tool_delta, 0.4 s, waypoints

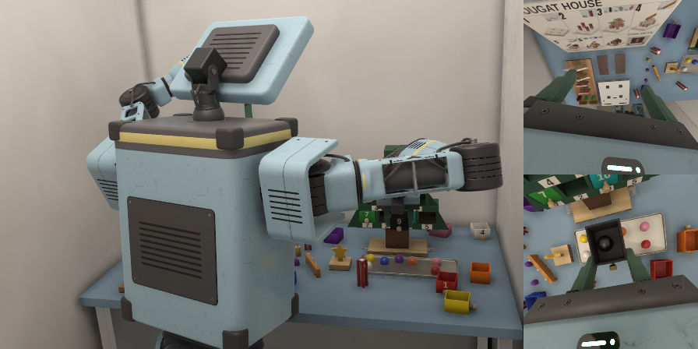R 333 603 1467, 11 90 41, 96 0 -27, 49. L -120 350 1783, 0 100 0, 83 0 -55, 110. Base. Camera 765, -2 28 96, 100 8 0

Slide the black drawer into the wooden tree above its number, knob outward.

R566487507500500500495 L500500500 B500500500
